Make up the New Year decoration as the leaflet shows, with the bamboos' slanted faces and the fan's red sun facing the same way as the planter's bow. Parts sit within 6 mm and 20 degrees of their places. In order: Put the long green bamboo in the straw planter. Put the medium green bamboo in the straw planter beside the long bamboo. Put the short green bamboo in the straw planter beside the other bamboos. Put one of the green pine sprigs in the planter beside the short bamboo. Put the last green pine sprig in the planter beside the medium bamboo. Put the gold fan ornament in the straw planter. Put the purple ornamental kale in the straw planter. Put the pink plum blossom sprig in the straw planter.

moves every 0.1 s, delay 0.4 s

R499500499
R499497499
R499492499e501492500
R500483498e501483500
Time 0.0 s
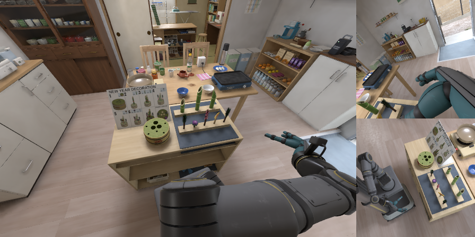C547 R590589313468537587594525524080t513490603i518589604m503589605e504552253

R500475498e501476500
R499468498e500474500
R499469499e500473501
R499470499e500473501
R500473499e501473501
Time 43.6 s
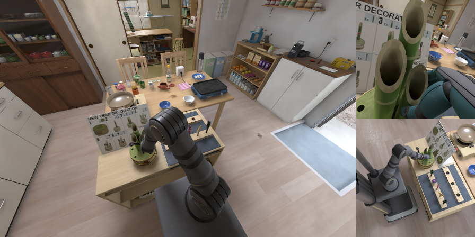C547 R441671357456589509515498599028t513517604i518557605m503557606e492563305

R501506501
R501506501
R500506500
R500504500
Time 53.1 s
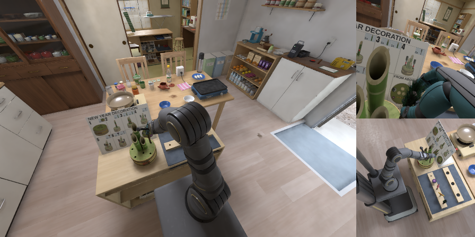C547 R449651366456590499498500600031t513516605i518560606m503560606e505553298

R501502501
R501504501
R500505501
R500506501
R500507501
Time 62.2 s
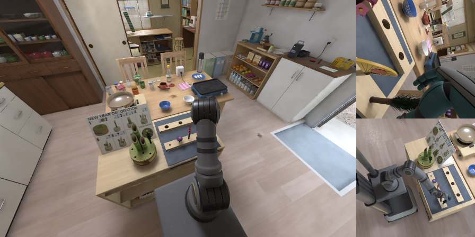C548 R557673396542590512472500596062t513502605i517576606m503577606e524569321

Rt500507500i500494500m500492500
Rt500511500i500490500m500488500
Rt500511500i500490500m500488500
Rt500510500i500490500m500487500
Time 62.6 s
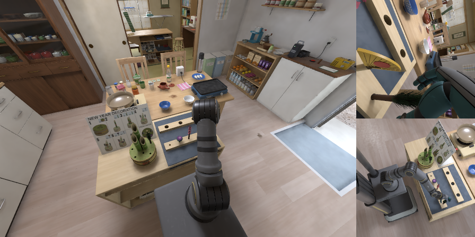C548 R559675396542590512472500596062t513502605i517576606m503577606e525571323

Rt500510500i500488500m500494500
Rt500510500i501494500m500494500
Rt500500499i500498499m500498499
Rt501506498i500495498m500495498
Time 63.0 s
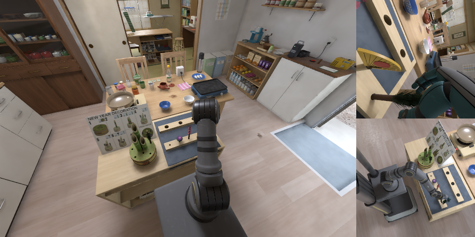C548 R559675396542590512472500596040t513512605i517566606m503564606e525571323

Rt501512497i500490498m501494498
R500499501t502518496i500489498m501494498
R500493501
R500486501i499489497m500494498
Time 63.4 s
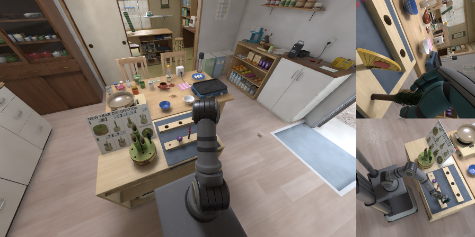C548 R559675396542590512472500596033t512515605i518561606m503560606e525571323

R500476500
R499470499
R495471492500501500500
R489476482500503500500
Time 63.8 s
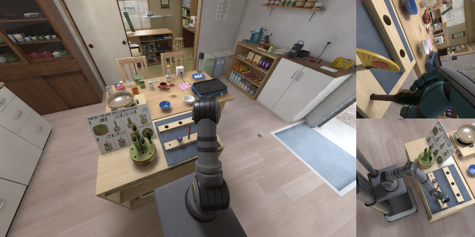C548 R559674396542590512472500596031t513516604i518560605m504558605e525571322

R478481470500506500500
R468485460500508500500
R458488455500508500500
R452489454500508500500
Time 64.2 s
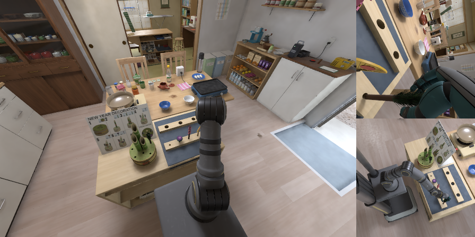C548 R558665395542590512473500596030t513516604i518559605m503558605e526565317

R447490458499507500500
R443491462499506500500
R440492467499505500500
R438492471500504500500
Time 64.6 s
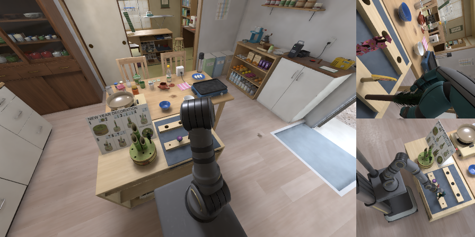C548 R547660382543590509481499598030t513516604i518559605m503558605e514558307

R436492474
R435492476500502499500
R434493478
R434493479
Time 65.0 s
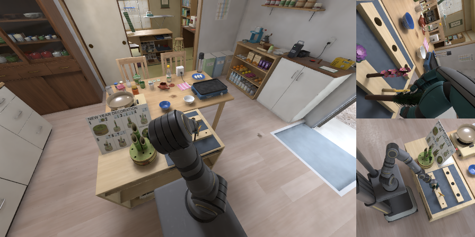C548 R528657369543590506487500599030t513516604i518559605m503558605e496557292

R434492480e484522454
R434492480
R435492480500499501500
R435492479
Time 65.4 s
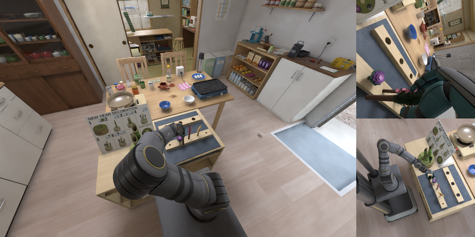C547 R503654363544590505489500599030t513516604i518559605m503558605e480563274

R435491478500498501500
R435491478500497500500
R436490478
R436490478499497500500
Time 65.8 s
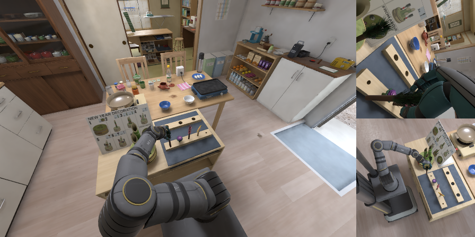C547 R481651356544590505489500599030t513516604i518559605m503558605e475571260

R436490479499496500500
R435491481499495500500
R435492485500495500500e487518506
R435494492500495501500e484520514
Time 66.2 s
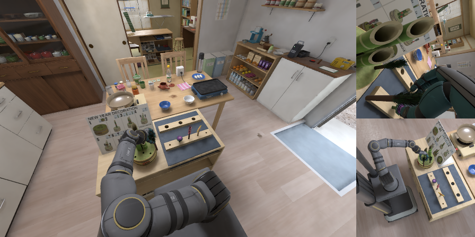C547 R459648348544590507486499599030t513516604i518559605m503558605e474577252

R441499506500494501500e482521525
R450505521500493501500e481520536
R465511532499494500500e483520540
R478516536499495501500
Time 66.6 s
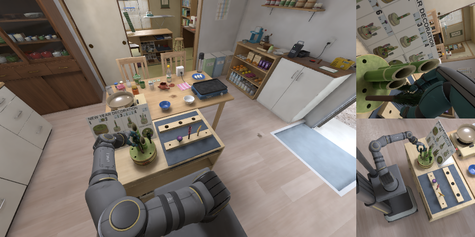C547 R436645341544590509481500598030t513516604i518559605m503558605e471582252

R490517529500497501500
R497515519
R500509510
hold
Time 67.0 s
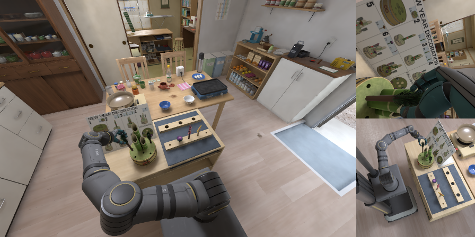C547 R420646348543589511474500597030t513516604i518559605m503558605e465589262

hold
hold
R501499500500499500500
hold
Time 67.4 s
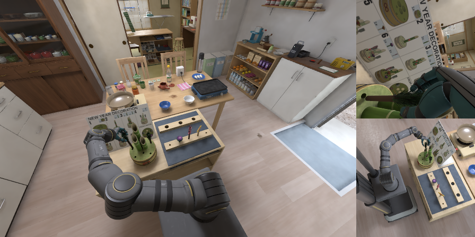C547 R418651354542590512473500596030t513516604i518559605m503558605e462593269

hold
hold
hold
hold
R502499501
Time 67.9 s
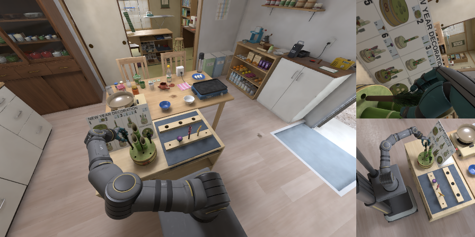C547 R418651354542590513472500596030t513516604i518559605m503558605e462593269

hold
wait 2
R500500501
R499500500
R497501500
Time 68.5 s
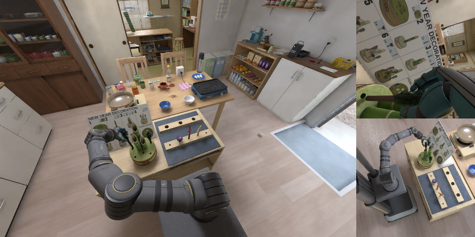C547 R418651354542590513472500596030t513516604i518559605m503558605e462593268

R496502499
R496503499
R498503499
R500504500
R500505501
R500505501
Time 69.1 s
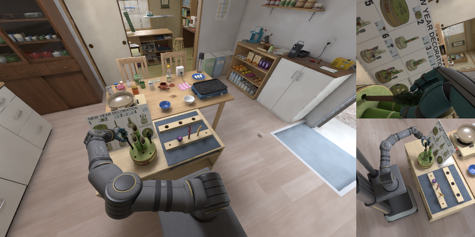C547 R417652354542590513472500596030t513516604i518559605m503558605e462594269

R501505501
R501505500
R501505500
R501505501
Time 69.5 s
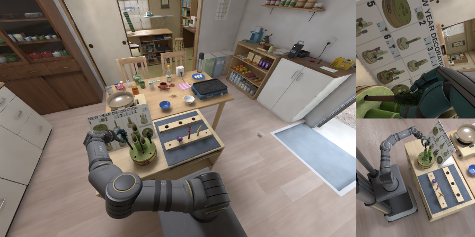C547 R416653353542590513472500596030t513516604i518559605m503558605e462595269

R502505501500500501500
R504505501499500502500
R505506501499500503500
R505506501499500504500
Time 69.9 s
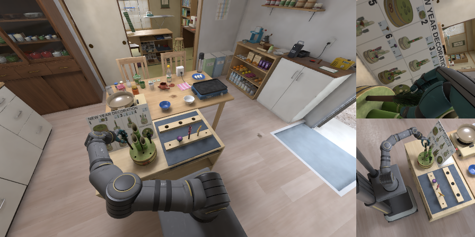C547 R416655353542590513472500596030t513516604i518559605m503558605e462596269

R505506501500500504500
R505505501500500504500t502518496m500495499
R505505501499500503500
R503506501
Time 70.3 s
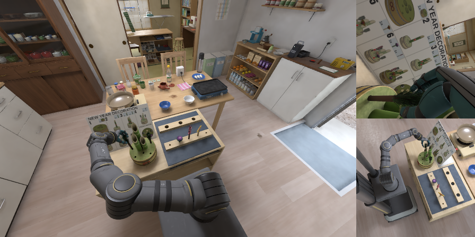C547 R417657353541591512472500596030t513516604i518559605m503558605e462595269

R502507501
R501507501
R501507501
R501507501
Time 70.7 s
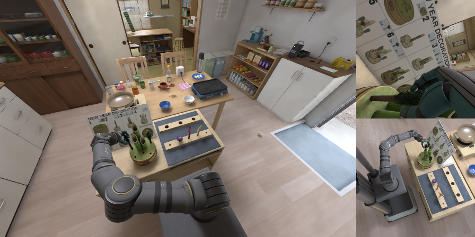C547 R418659354537592512472499596030t513516604i518560605m503558605e462594267

R501507501
R500507501
R500507501
R500507500
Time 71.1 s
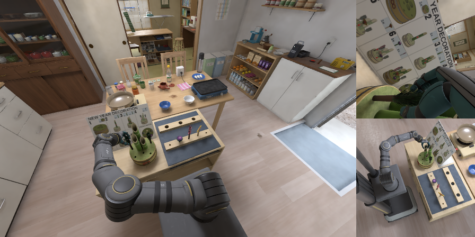C547 R419662354536593511472499596030t513516604i518560605m503558605e462595268

R501506500
R501506500
R501506501
hold
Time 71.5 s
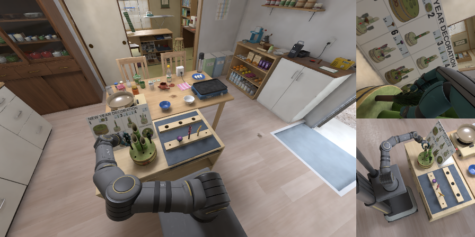C547 R419664354536593511472500596030t513516604i518560605m503558605e461597268

R501499500
hold
R501499501
hold
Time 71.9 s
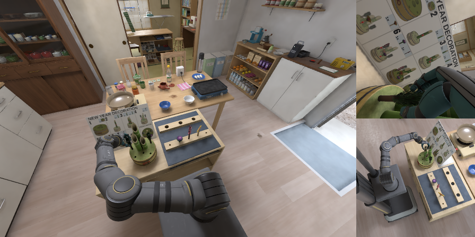C547 R419666354536593511472499596030t513516604i517560605m503558605e461598268

hold
hold
Rt501513497i500491498m500496499
Rt500504500i500497500m500499500
Rt500499500i500501500m500501500
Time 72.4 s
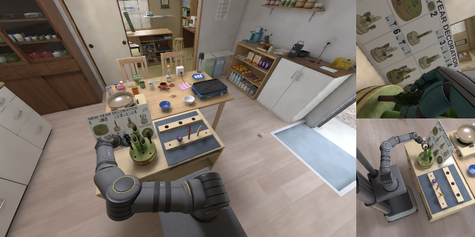C547 R419666354536593511472499596030t513516604i517560605m503558605e461598268

Rt500499500i500501500
Rt500499500i500502500m500502500
Rt500498500i500502500m500503500
Rt500495500i500506500m500507500
Rt500492500i500509500m500512500
Rt500495500
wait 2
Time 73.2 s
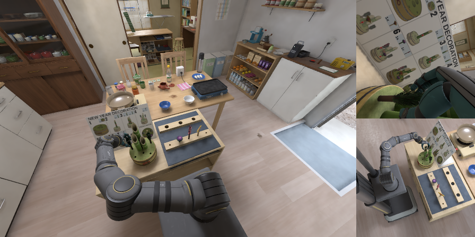C547 R419666354536593511472499596036t513513604i518563606m503561606e461598268

Ri500501500m501500500
R500498500
R498494499
R494486498
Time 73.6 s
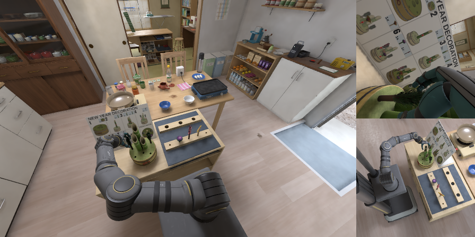C547 R419666354536593511472499596051t513507604i518571606m503572606e461598268

R489472499500501502500
R486458501499502503500t500503500i500498500m500497500
R490445507498503506500t500505500i500496500m500495500
R499439514498505508500t500505500i500496500m500495500
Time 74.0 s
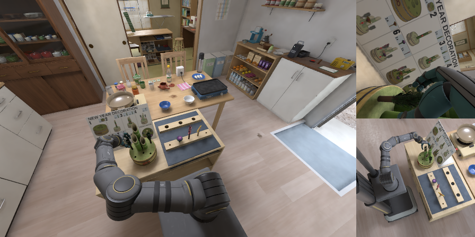C547 R418665353536593511472499596052t513507604i518571606m504572606e461597268

R514439523498507511500t500505500i500495500m500494500
R528445528497509513500t500504500i500495500m500495500
R543457531497511513500t500504500i500495500e517465506
R553468531498512513500i500498500m500498500e518468503
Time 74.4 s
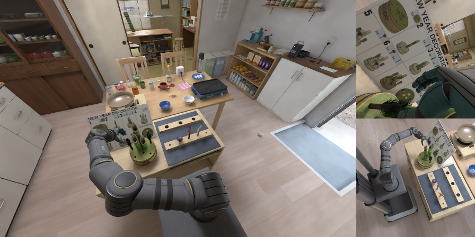C547 R414651354532594509474499597046t513510604i518569606m504568606e462592270

R561481528499512511500t500508499i500495499m500497499e518471501
R565490526499512510500t500501500i500498500m500499500e518473501
R568498523499513509500i500501500m500501500
R568504521500513509500i500502500
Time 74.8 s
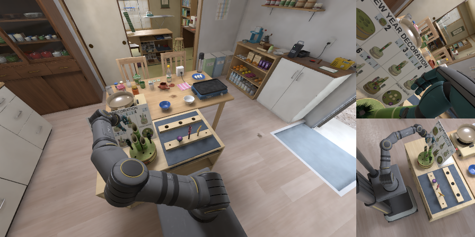C547 R423634363519598504485499599036t513515605i518563606m504563606e467580273

R569508518500512508500
R569511516500511508500
R570513514501511507500
R569514512501511507500
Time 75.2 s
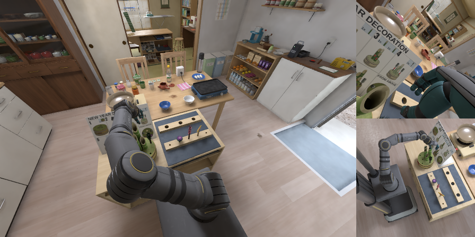C547 R444630372507600501500499600032t513517604i518562605m504562606e473570274

R569516510501511507500
R569518508501511507500
R569519507502511507500
R568521506502510506500
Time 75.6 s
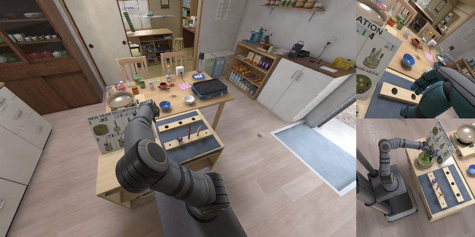C547 R467634377497600501513499599034t513516604i518563605m504563606e480563277

R567522505502510506500
R565523504502509506500
R555520502502508506500
R545517502502506505500
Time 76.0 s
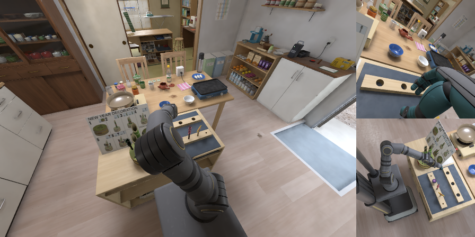C547 R490640380489599503525500597034t513516604i518563605m504563606e490556283

R537514501501505504500
R533513502501505504500
R532514501501505504500
R532515501502505504500
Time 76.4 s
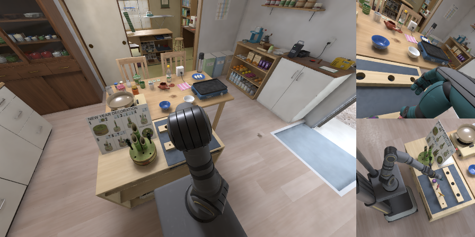C548 R512649379482598507535500594034t513516604i518563605m504563606e507552291

R532516501502505504500
R533518502503505505500
R540526502503506507500e545514517
R547535503504507509500e556522520
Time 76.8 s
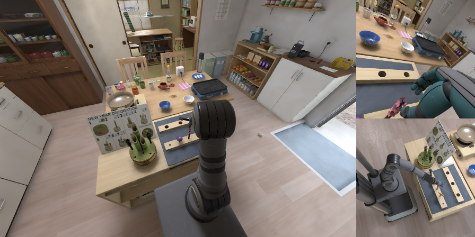C548 R524654379478597509541500591034t513516604i518563605m504563606e521551296

R548544504506508510500e564533522
R543550505507508511500e566542521
R530550507506507510500e556546521
R517547509505505508500
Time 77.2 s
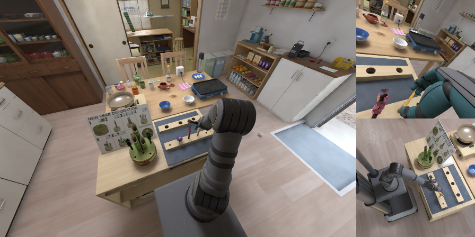C548 R536661380474595514546500589034t513516604i518563605m504563606e535554301

R505535509503503505500
R498523508502502502500
R496511505
hold
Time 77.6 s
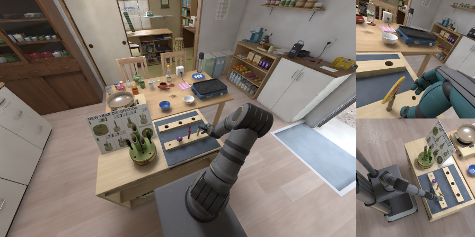C548 R548677382464590523554500584034t513516604i518563605m504563606e555566309

hold
hold
hold
hold
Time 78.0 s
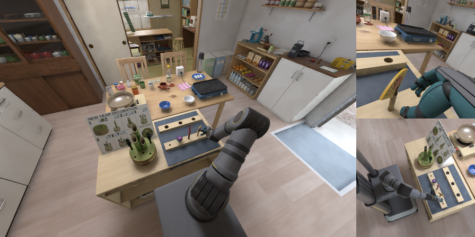C548 R548685385462589526556500583034t513516604i518563605m504563606e561575314

R499500500
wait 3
R496503502500501500500
R492507505500502500500
R486511508500503500500
R484514511500503500500
R484513510
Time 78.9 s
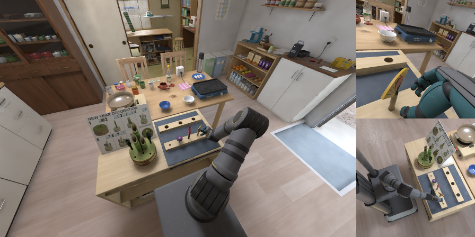C548 R548685385462589526556500583034t513516604i518563605m504563606e561576314

R488510508
R493506504500501500500
hold
R499500501
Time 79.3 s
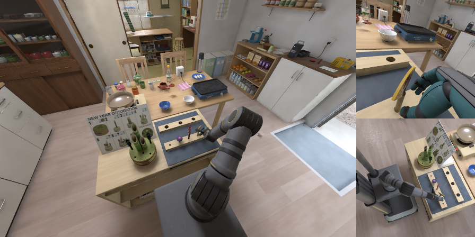C548 R544688387462589527558500582034t513516604i518563605m504563606e558578318

Rt500503500i500498500m500497500
Rt500505500i500496500m500494500
Rt500505500i500496500
Rt500505500i500496500m500494500
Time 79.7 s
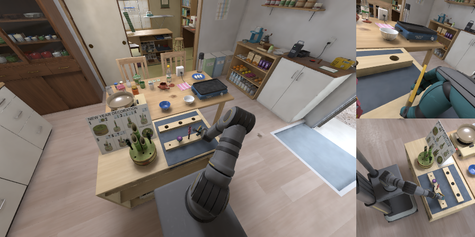C548 R541691389463589527559500581034t513516604i518563605m504563606e555580321

Rt500504500i500496500m500494500
Rt500504500i500496500m500494500
Rt500504500i500496500m500494500
Rt500504500i500496500m500494500
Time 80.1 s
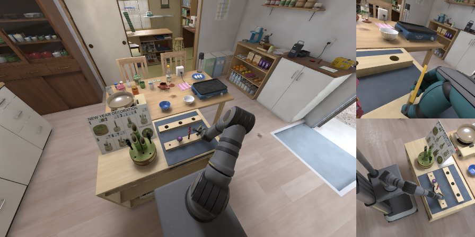C548 R541691389463589527559500581025t513521604i518559605m504558606e555580321

Rt500504500i500496500m500494499
Rt500504500i500496500m500494499
Rt499501500i500495500m500498500
Rt499500500i500495500m499500500
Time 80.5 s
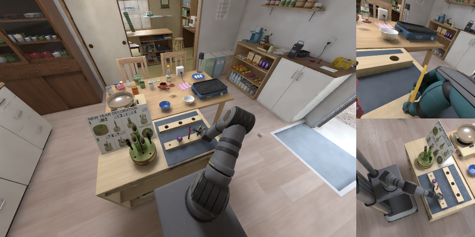C548 R541691389463589527559500581014t513525605i518554605m504551606e555580321

Ri500495500
Ri500495500m500500499
R500499500i500495500
R500494500t500506498i500498499m500498499
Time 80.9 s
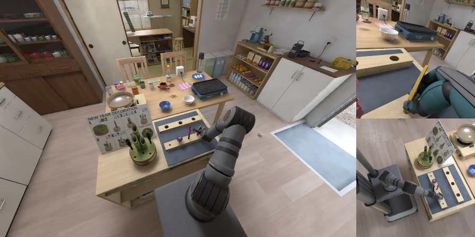C548 R541691389463589527559500581009t513527605i518549605m504547606e555580321

R500487501t501511497i500497498m500496499
R500476501t502515496i499495497m500495499
R499470499t502512496
R497471492500503500500t501509497
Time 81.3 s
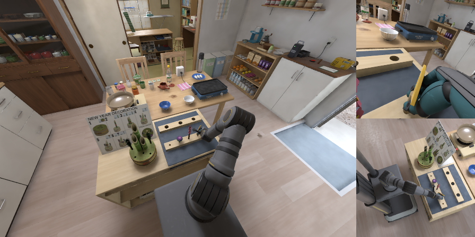C548 R541691389463589527559500581008t512526605i518545606m504547605e555580321

R493478483500507500500t501507498i500495498m500496498
R484487470500513500500
R474493460499518500500t501508498
R461498456499521499500t500510497
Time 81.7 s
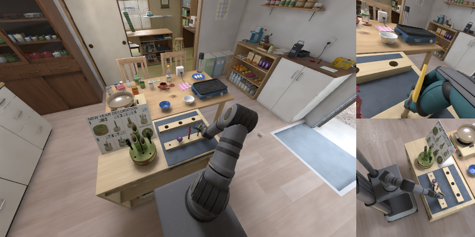C548 R541683389463589528559500581004t513529604i517545605m503546606e554575318

R452499457499521499500t500511497i499495498
R445499461499519499500t500512496m501496498e459496506
R441497465499517499500i499494498e461499506
R439495469499514499500t501511497e463502505
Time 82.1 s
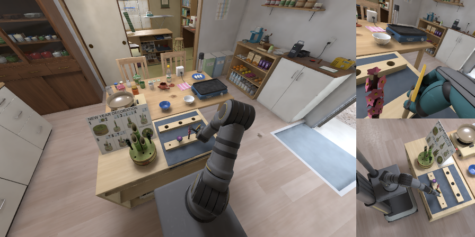C548 R535679379467588533571500571004t513528605i518545605m503546605e546567315

R437493471499512499500
R437490472499510499500
R437488472499508500500
R438485473499505500500
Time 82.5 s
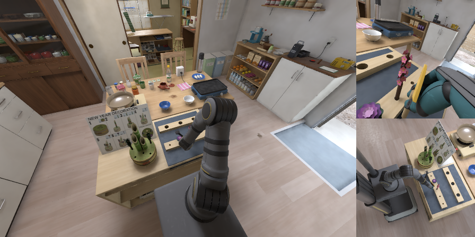C548 R517678366476589539585500553004t513529604i517545605m503546605e533564317

R438484474499503500500
R438482476499502500500e474506499
R437482477
R437483480
